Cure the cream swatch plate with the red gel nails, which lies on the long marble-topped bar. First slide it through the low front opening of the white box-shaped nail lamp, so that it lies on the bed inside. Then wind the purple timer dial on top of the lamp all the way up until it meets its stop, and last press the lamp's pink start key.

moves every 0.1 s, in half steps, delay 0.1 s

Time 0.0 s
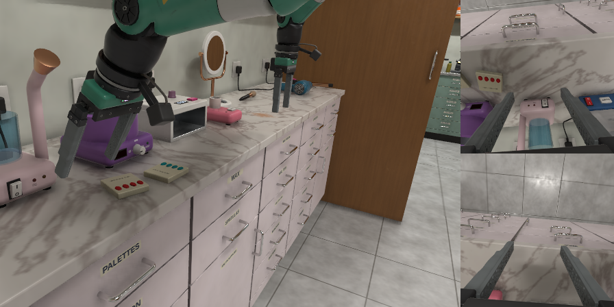C520 R539552498500600500454500411080e560448459 L447551369458588522454500411080e523474329

hold
L505504491
L512512478501502497500
L526526448502504495500
L542540418505506491500
L561548395508506493500
L576548385512506493500
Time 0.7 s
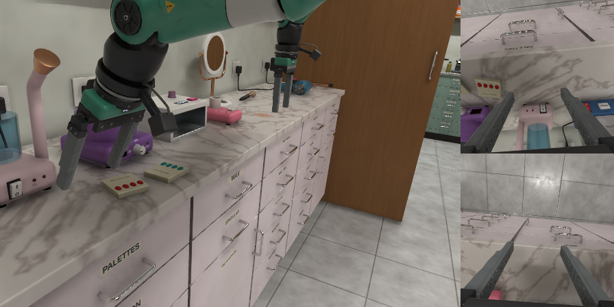C520 R539552498500600500453500411080e560448460 L450554363460589524452502412080e526475326

L588542387515504500500
L596534392517502506500
L602520400518498518500
L606506409516492528500
L598488423511484539500
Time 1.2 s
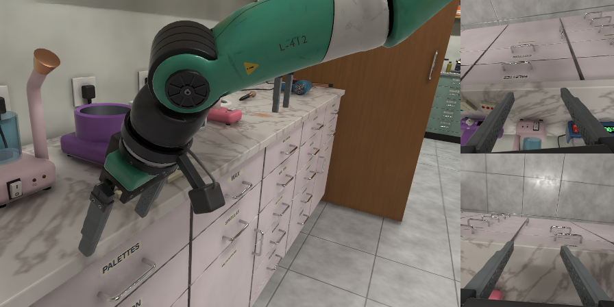C520 R539552498500600500453500411080e560448460 L467562340461585535450512414080e543477318

L587476437505478543500
L565472452500476541500
L543474467495480535500
L522482480494486522500
hold
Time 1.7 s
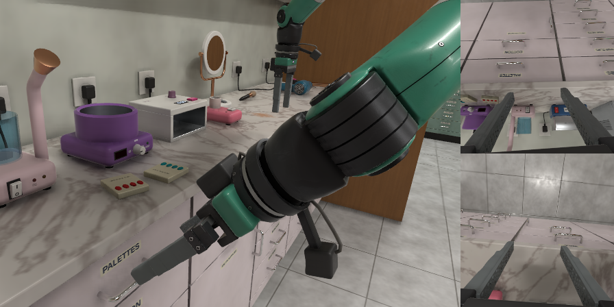C520 R539552498500600500453500411080e560448459 L484558328436570532459504409080e562474330

hold
hold
hold
B501500499
B506498490
B516493475
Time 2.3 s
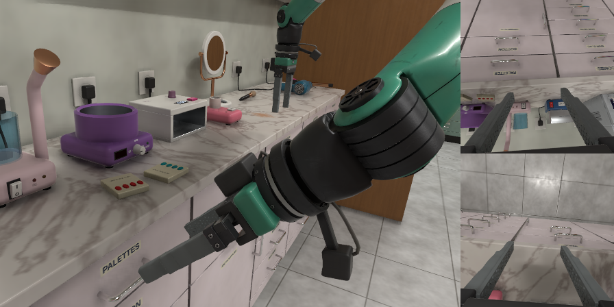C520 R539552498500600500453500412080e560448460 L485557327432567529461500408080e563473333

B527488458
B537484444
B543481433
B547479426
B548478424
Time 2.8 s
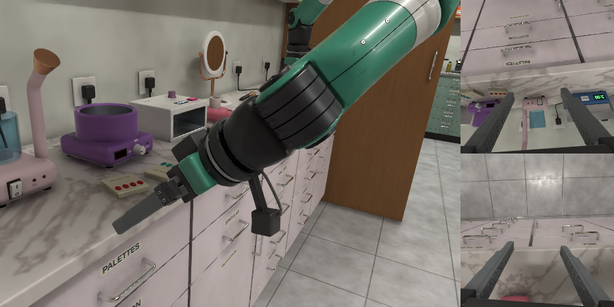C520 R550552512500600500441500419080e565448471 L471557351437567538448500414080e549473346

B547478427
B542481434
B535484446
B525489460
B514494478
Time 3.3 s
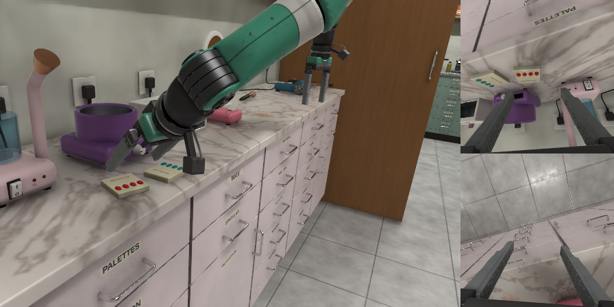C520 R573552531500600500423500436080e578448488 L458557394448567552429500429080e532473370

hold
hold
hold
hold
hold
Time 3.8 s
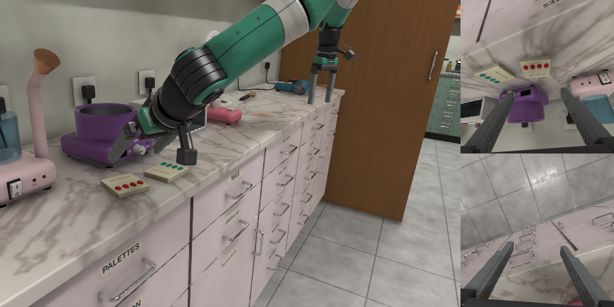C520 R577552534500600500421500439080e580448490 L457557400450567554427500432080e530473374

R500504500e500504500 L500504500
R500514500e500514500 L500514500e500514500
R500524500e500524500 L500524500e500524500
R500526500e500526500 L500524500e500526500
L500516500
hold
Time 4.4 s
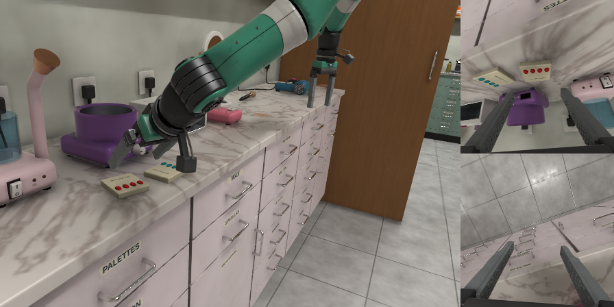C520 R577555534500600500421500439080e580451490 L457561400450567554427500432080e530476374

hold
hold
L496510502
L493522505
L487540512
L484552515
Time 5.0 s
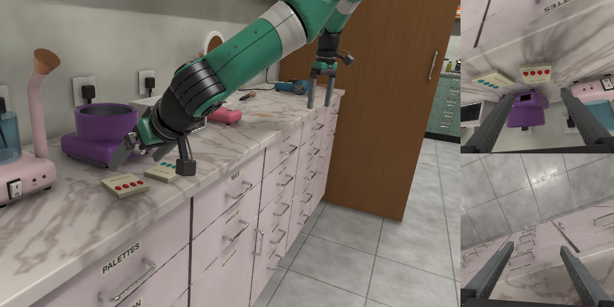C520 R577556534500600500421500439080e580451490 L456562401450567554427500432080e529477374

L483556518
L484554515500500500500
L488546513
L489540511
L492530507
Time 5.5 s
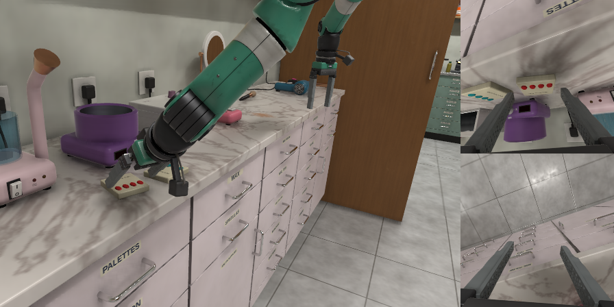C520 R577556534500600500421500439080e580452490 L453572404450567555427500432080e517480369

L493524505
hold
hold
L500502500
L502500499500500500480
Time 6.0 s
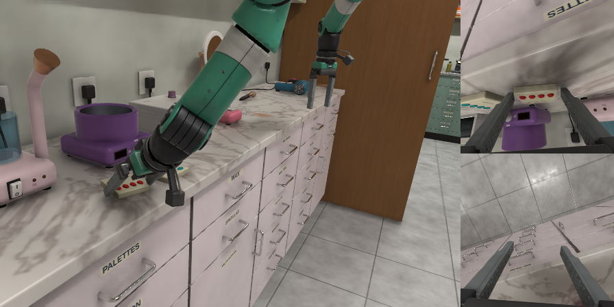C520 R577556534500600500421500439080e580452490 L452577405450567555427500432080e509481369

hold
L500500500
hold
hold
hold
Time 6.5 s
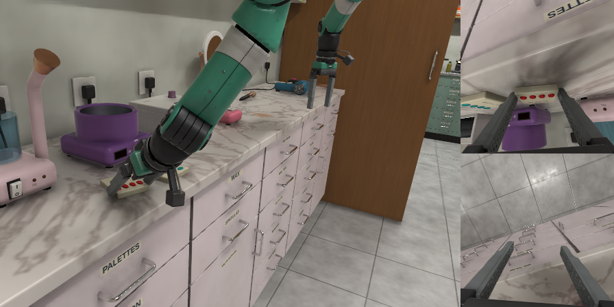C520 R577556534500600500421500439080e580452490 L452577405450567555427500432068e509481369

L502490499
L504478498
L509458496
L519444492500502500500
L534440488500508500500
L549446487500512500500
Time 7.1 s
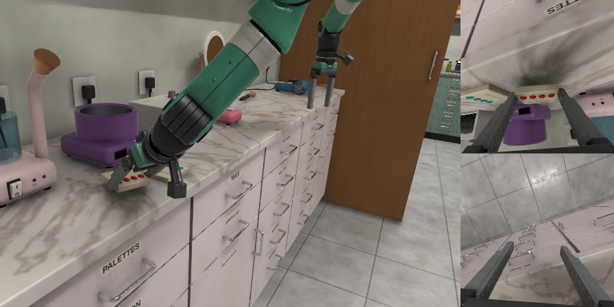C520 R577556534500600500421500439080e580452490 L453572405450567555426500432068e518480369

L550462490500514500500
L544478497500512500500
L528490499
hold
L504498500502502499500
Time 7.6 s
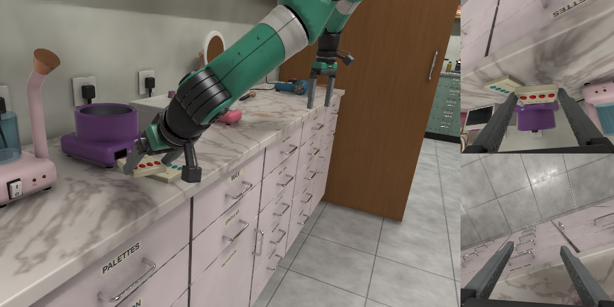C520 R577556534500600500421500439080e580452490 L462564403455568558421500438068e529477375

hold
hold
hold
hold
B501499501
B503494503
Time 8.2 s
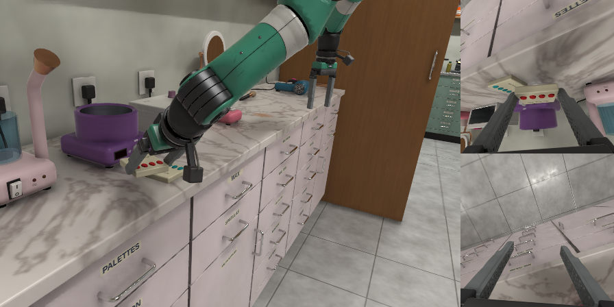C520 R577556534500600500421500439080e580452490 L462564403455567559421501439068e529477376

B508487507
B513479511
B517472515
B521465518
B525459521
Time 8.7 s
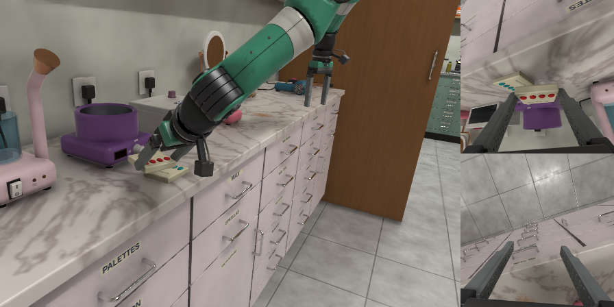C520 R576556544500600500423500436080e580452499 L466564410453567557423501436068e533477383

B529453524
B533448527
B536444530
B538441532
B539439533
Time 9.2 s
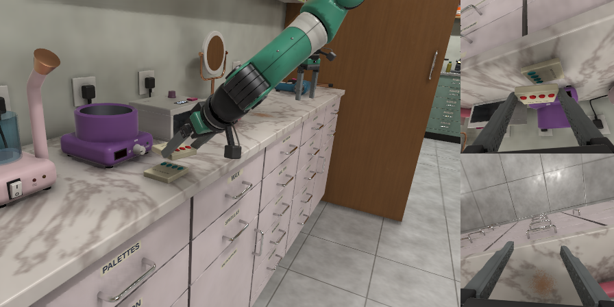C520 R572556575500600500429500429080e581452528 L475564431448567553429501430068e543477409

B540436534
B541435534
B542435535
B542435534
B541436534
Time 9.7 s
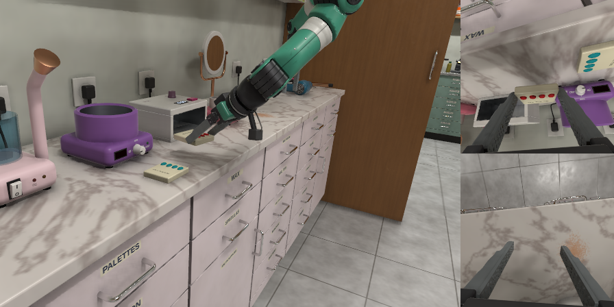C520 R563556613500600500438500421080e577452567 L484564458442567546438501422068e554477444

B539438532
B537442531
B535446529
B532450527
B528455524
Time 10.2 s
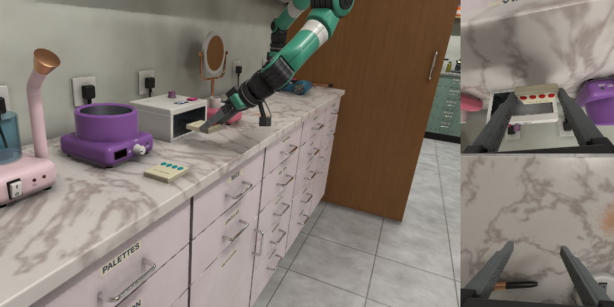C520 R551556647500600500447500415080e570452604 L489564484438567540447501415068e560477479

B524461521
B520467517
B517473514
B512480510
B507488507
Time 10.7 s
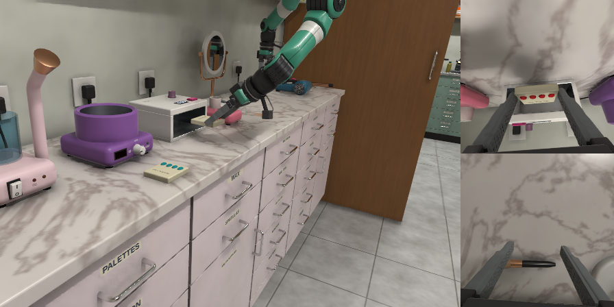C520 R542556666500600500453500412080e563452626 L490564500435567536452501412068e562477501

hold
hold
hold
hold
hold
L490510502
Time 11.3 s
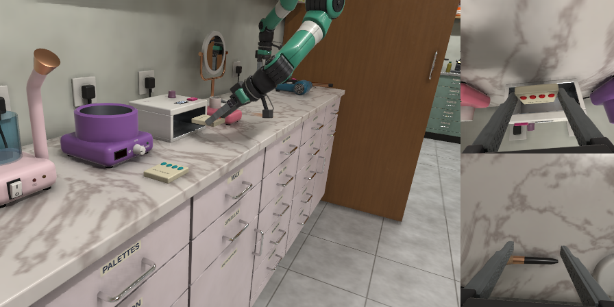C520 R541556668500600500453500412080e562452629 L490564501435567535453501412068e562477504

L479522506500498500500
L461536510501496502500
L448544515
L436540522498496501500
L428532529
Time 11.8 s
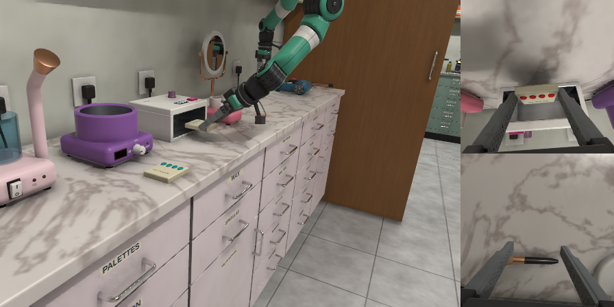C520 R541556668500600500453500412080e562452629 L484570503434566534455501411068e559479496

L426520536
L425512539
L433506536
L442504532
L454504525
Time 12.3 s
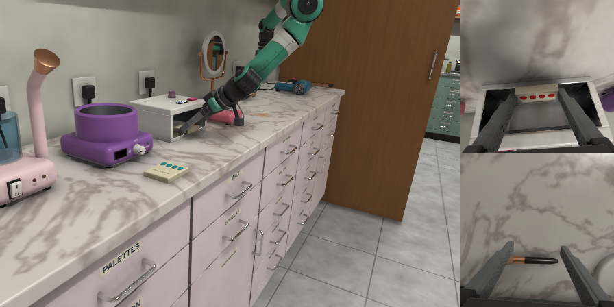C520 R541556668500600500453500412080e562452629 L469573510434567533455500410068e545481489

L465504521
L477504514
L486504508
hold
hold
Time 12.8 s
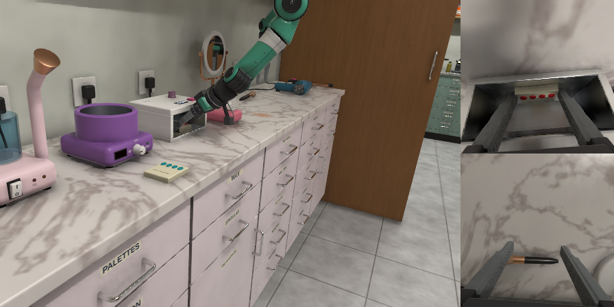C520 R541556668500600500453500412080e562452629 L463574513434567533455500411068e536480489

hold
hold
L500500500
hold
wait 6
L500500500500500500514
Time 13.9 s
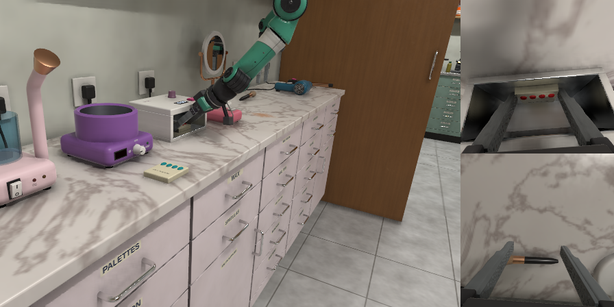C520 R541556668500600500453500412080e562452629 L463574513434567533455500411068e536480489

hold
hold
hold
L502498499
L510496494
L523488488
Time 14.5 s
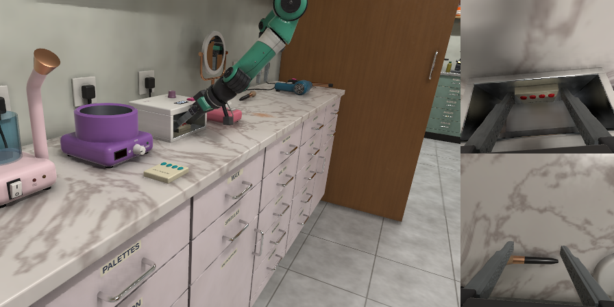C520 R541556668500600500453500412080e562452629 L463574513434567533455500411080e536480489

L541474479
L557458470
L567440464
L566428465
L551426473
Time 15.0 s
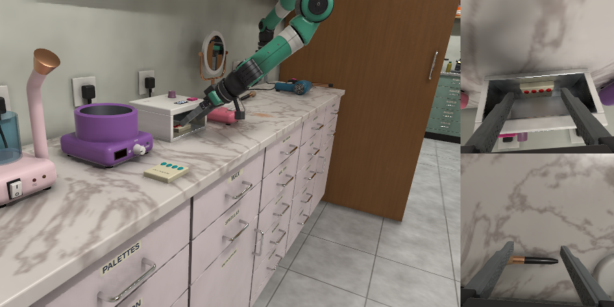C520 R541556668500600500453500412080e561452629 L473567508434567534455500411080e552480489

L532436483500498500500
L516456491
hold
hold
hold
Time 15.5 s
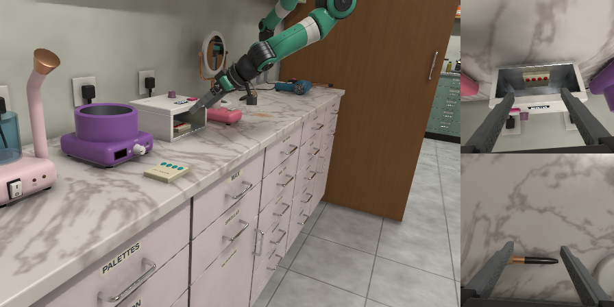C520 R541556668500600500453500412080e561452629 L478557505434567533456500410080e566477493

hold
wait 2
R500498500 L498498501
R500488500e499484503 L500488500e500488500
R500472500e499470503 L500472500e500472500
R500458500e500458500 L500458500e500456500
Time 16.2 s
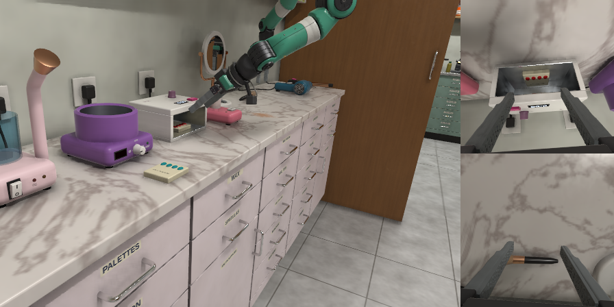C520 R541555668500600500453500412080e561451630 L478556506434567533456500410080e566477493

R501454497e502454499 L500454500e497452499
R501464497e500464500 L500464500e497462499
L500480500
R500492500
hold
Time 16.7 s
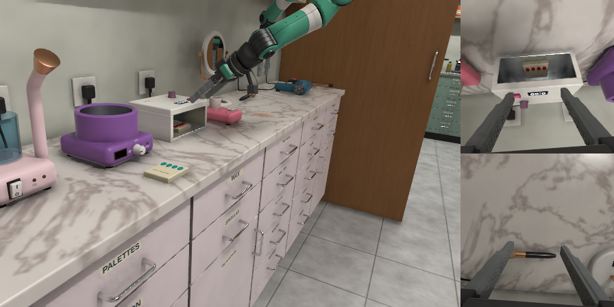C520 R541548668500600500453500412080e561443630 L478549505434567533456500410080e566469493

hold
L494498511496502495500
L485498526493506492496
L473494545487508488500
L465490562481510486500
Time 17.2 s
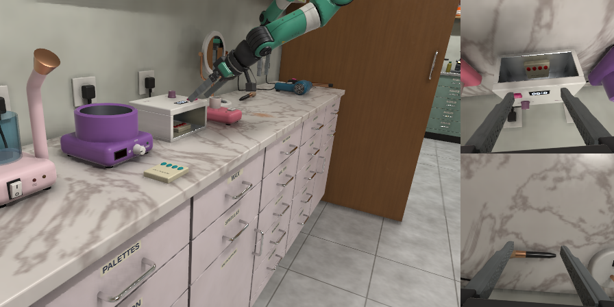C520 R541548668500600500453500412080e561443630 L477549508436570532454499411080e566469491

L458484573478512483495
L450482579475512480500
L440488576476510477494
L431496569477508475500
L419508561481504473495
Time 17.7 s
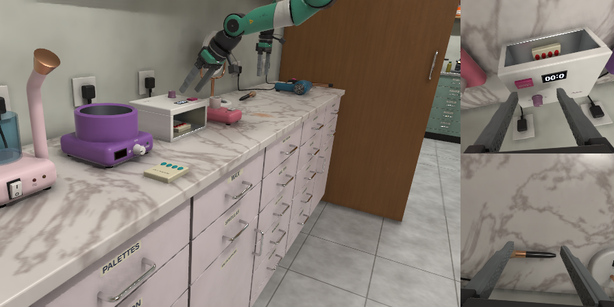C520 R541548668500600500453500412080e561443630 L468546522448582525446492416066e554472485

L410514556484502472500
L406518551486500471495
L406520545486500471500
L424518535485500469500
L449516523485500467500
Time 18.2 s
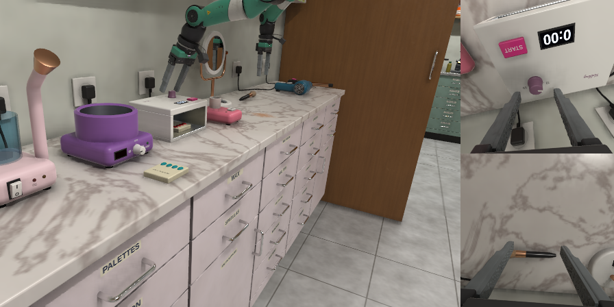C520 R541548668500600500453500412080e561443630 L449550533466592516444494417056e525470498

L479512511484500466500
L513510495482500460500
L542506481481500458500
L556504473482500462500
L553504472486500471500
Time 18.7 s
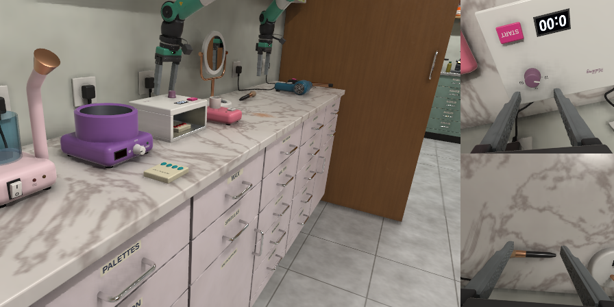C520 R541547668500600500453500412080e561443630 L448552534490599505443498418056e498454510

L536502481
hold
L507500497498500496500
L504500498
hold
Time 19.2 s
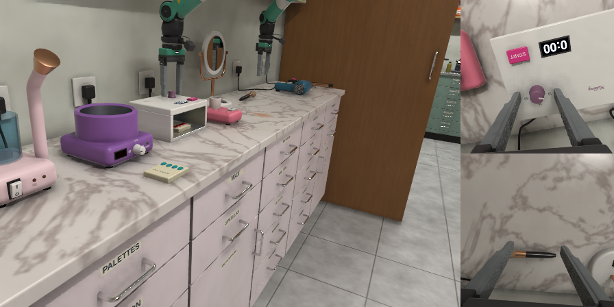C520 R541547668500600500453500412080e561443630 L454553531500600500443500418056e494449512

hold
hold
L500500500500500500468
hold
hold
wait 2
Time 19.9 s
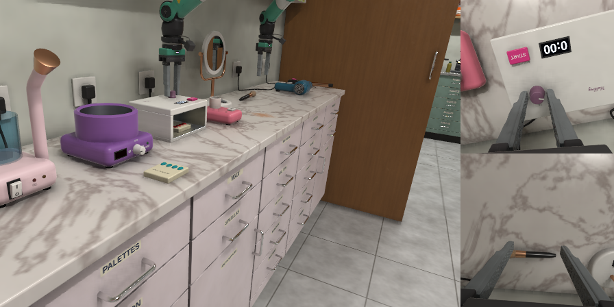C520 R541547668500600500453500412080e561443630 L454553531500600500443500418026e493449512

hold
L500500500500504500500
L500500500500524500497
L498500501500550500500
L498498501500584500500
L498498501500612500500
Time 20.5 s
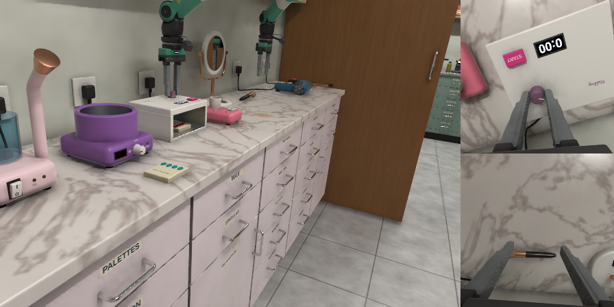C520 R541547668500600500453500412080e561443630 L454553531500600500431500428026e493449512

L498500501500630500500
L498500501500638500500e493490505
Re501502497 L498498501500640500500
L498498501500640500500e488484507
L498498501500640500500
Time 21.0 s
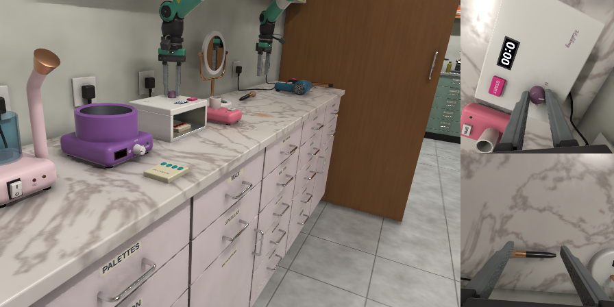C520 R541547668500600500453500412080e561442630 L454553531500600500400500509026e493448512

L498498501500640500500
L498498501501640502500
L498498501501636502500
L497498499501622502500
L497498499500602500500
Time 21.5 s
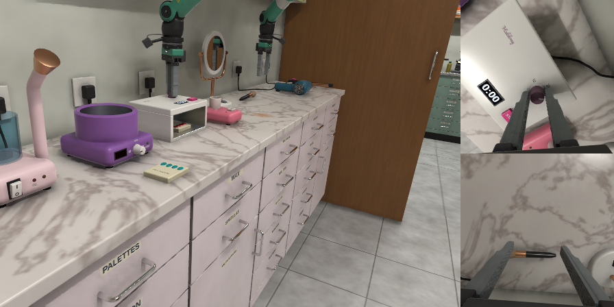C520 R541547668500600500453500412080e561442630 L454553531500600500451500587026e491446513

L497498499500576500500
L498498501500556500500
L498498501500540500500
L498498501500530500500
L498498501500518500500
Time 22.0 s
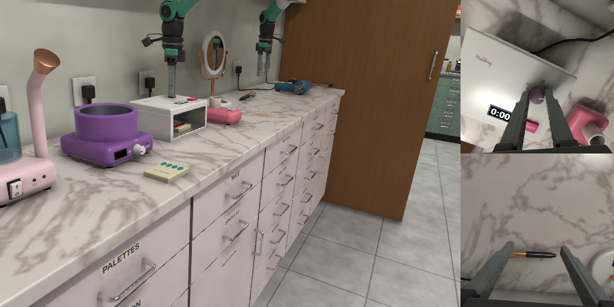C520 R541547668500600500453500412080e561442630 L454553531500600500498500600026e491445513

hold
hold
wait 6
L498498501500502500534
hold
hold
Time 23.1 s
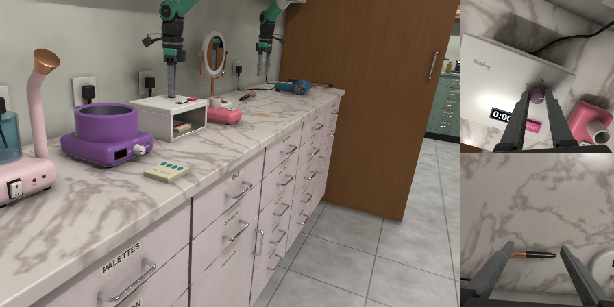C520 R541547668500600500453500412080e561442630 L454552531500600500503500600028e491446513

hold
hold
hold
L485500506503500507500e509510494
L459498517508500519500e525530488
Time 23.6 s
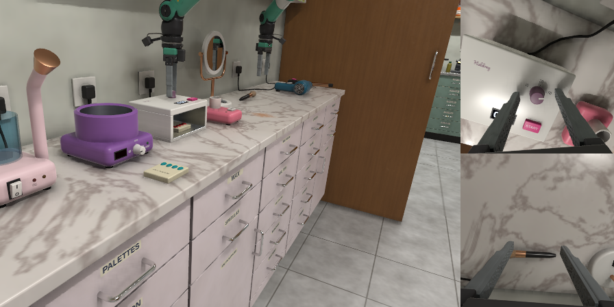C520 R541547668500600500453500412080e561442630 L454552531500600500504500600060e491445513

Re503506497 L440496527514500529500e547554477
L437494530517500536500e567572468
L453490523518500540500
L480486510519500542500
L520484492518500540500
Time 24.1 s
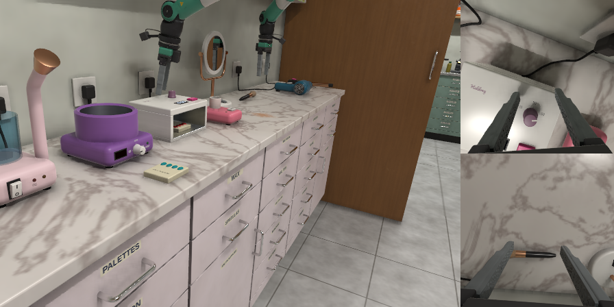C520 R541547668500600500453500412080e561443630 L443551535479597509505492600060e500455509

L565484469516500534500
L599484456515500531460
L609484460511508526460
L604484475507516523460
L585496485502518516460
